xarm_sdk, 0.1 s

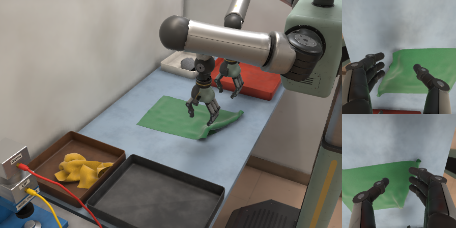R 370 -117 117, 0 0 -100, -100 3 0, 44, tips 0 -32 145, 23 30 146, 0 30 146, -23 30 147. L 396 124 118, 0 0 -100, 100 -2 0, 66, tips 0 42 145, 23 -41 147, 0 -41 147, -23 -41 146. Base. Camera -25 1227 933, 37 -74 -56, -89 -45 0
right.set_servo_cartesian([369.6, -116.6, 117.5, -180.0, -0.1, -91.6])
right.set_gripper_position(296)
right.move_thumb(0.0, -31.8, 145.2)
right.move_index(23.0, 29.7, 146.4)
right.move_middle(0.0, 29.8, 146.4)
right.move_ring(-23.0, 30.2, 146.7)
left.set_servo_cartesian([395.5, 123.6, 118.5, -179.9, -0.2, 89.0])
left.set_gripper_position(443)
left.move_thumb(0.0, 42.4, 145.3)
left.move_index(23.0, -40.6, 146.7)
left.move_middle(0.0, -41.0, 146.6)
left.move_ring(-23.0, -40.6, 146.4)
base.move(0.0, 0.0, 0.0)

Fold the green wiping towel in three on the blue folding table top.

right.set_servo_cartesian([373.1, -116.1, 117.0, -180.0, -0.2, -91.6])
right.move_thumb(0.0, -30.9, 145.2)
right.move_index(23.0, 29.0, 147.2)
right.move_middle(0.0, 29.9, 146.3)
right.move_ring(-23.0, 29.7, 147.1)
left.set_servo_cartesian([398.7, 124.0, 117.6, -179.9, -0.2, 89.0])
left.move_thumb(0.0, 42.4, 144.6)
left.move_index(23.0, -39.7, 146.6)
left.move_middle(0.0, -41.0, 146.0)
left.move_ring(-23.0, -39.9, 147.1)
